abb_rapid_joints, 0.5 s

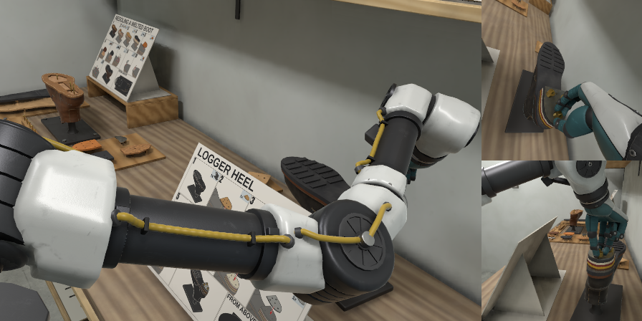R joints 33 63 66 72 -78 -31, 462 -640 238, 0 0 -100, 99 16 0, 10, tips 15 35 124, 24 60 125, 6 60 124, -10 42 56, -22 42 51. Torso joints 405. Base. Camera -267 -396 658, 90 4 -44, 7 -100 4
MoveAbsJ [33.1,63.3,66.4,71.9,-78.0,-30.5], vmax, fine, tool0;
g_MoveTo 10.1;
Set_thumb [15.0,34.6,124.2];
Set_index [24.2,59.7,125.1];
Set_middle [6.3,59.6,124.5];
Set_ring [-10.4,41.9,56.0];
Set_little [-22.0,42.1,50.9];
Set_torso [404.7];
Set_base [0.0,0.0,0.0];

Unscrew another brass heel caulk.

MoveAbsJ [47.4,58.0,52.1,68.6,-88.3,-51.7], vmax, fine, tool0;
g_MoveTo 0.0;
Set_thumb [13.8,45.4,120.9];
Set_index [22.6,53.2,123.5];
Set_middle [6.0,56.0,122.5];
Set_ring [-10.3,43.5,55.3];
Set_little [-21.5,42.1,50.8];
